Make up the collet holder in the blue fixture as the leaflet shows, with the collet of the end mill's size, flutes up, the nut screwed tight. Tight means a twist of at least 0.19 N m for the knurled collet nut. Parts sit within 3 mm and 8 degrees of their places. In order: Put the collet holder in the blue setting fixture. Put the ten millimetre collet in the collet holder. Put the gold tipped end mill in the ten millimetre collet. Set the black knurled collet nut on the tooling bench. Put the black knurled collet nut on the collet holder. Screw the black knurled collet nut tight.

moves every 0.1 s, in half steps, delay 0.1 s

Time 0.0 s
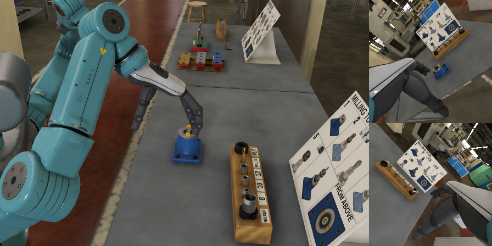C528 R494588414500600500600500502096t515488623i521606624m504606625e448590365 L449601516500600500400500498096t515512623i521394624m504394625e407603564

hold
R500498500
R500494500 L500502500
R498490499e497492500 Le495496504
R497486500e494486501
R497480500e493482503 L500500500e488490506
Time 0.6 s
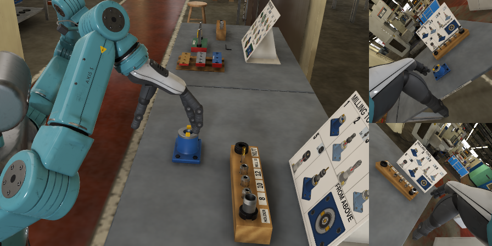C528 R494586414500600500600500502096t515488623i521606624m504606625e448588366 L449601516500600500400500498096t515512623i521394624m504394625e406602564

R500478500e494482505 Le488490506
R499474502e494478505 Le485488507
R497472500e493476507 L500502500e483488507
R498468499e490472507 Le480484508
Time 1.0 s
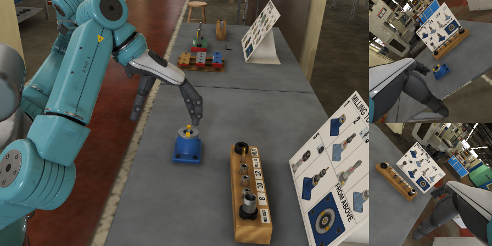C528 R494582414500600500600500502096t515488623i521606624m504606625e447585367 L449601516500600501400500498096t515512623i521394624m504394625e404601565

R500464500e490470507 Le480484508
R500460500e490466510 Le479480509
R499460502e490464510 Le477480508
R500458500e487462511 Le477478508
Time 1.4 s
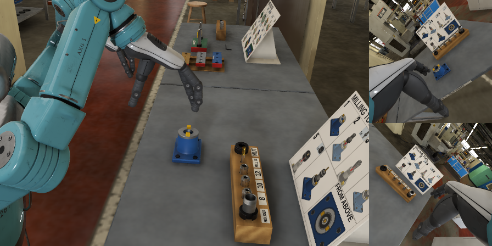C528 R493574414500600500600500502096t515488623i521606624m504606625e444578369 L449601516500600501400500498096t515512623i521394624m504394625e400597567

R503456500e487462511 Le475478507
R502456501e486460512 Le475476507
R500454500e486458512 Le475474507
R500454500e487458511 Le475474507
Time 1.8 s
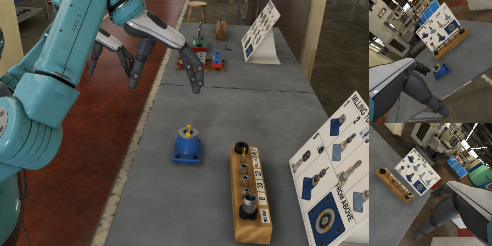C528 R493564414500600500600500502096t515488623i521606624m504606625e441567373 L449601516500600501400500498096t515512623i521394624m504394625e393590569

R500456500e487458511 Le475472507
R502456501e487458511 Le477472505
R503456500e487458511 Le479472505
R502458501e487462511 Le480474503
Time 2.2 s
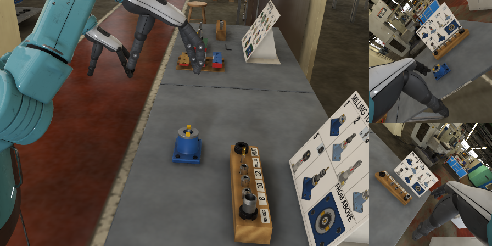C528 R493554414500600500600500502096t515488623i521606624m504606625e438558375 L449601516500600501400500498096t515512623i521394624m504394625e389584570

R500462500e487464511 Le480474503
R500464500e489466509 Le483476503
R503466500e490468510 L500498500e486476502
R502466501e490468510 Le486476502
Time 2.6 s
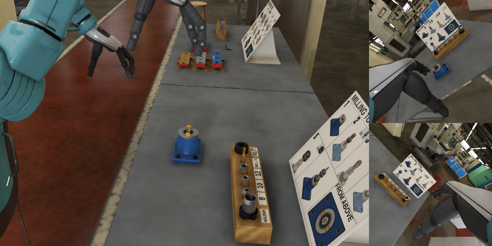C528 R494546414500600500600500502096t515488623i521606624m504606625e436550378 L449601516499600501400499498096t515512623i521394624m504394625e385579571

R500472500e493474510 Le487480501
R501476498e493478510 L500498500
R503480500e493482510 L500498500
R502484501e494486508
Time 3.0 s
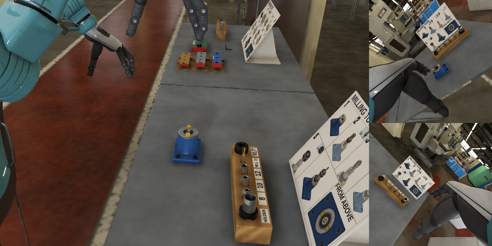C528 R494540413500600500600500502096t515488623i521606624m504606625e434545380 L449601516500600500400500498096t515512623i521394624m504394625e383575571

R500488500e498490506
R500492500e499496504 L500498500
Re499500504
R502500501
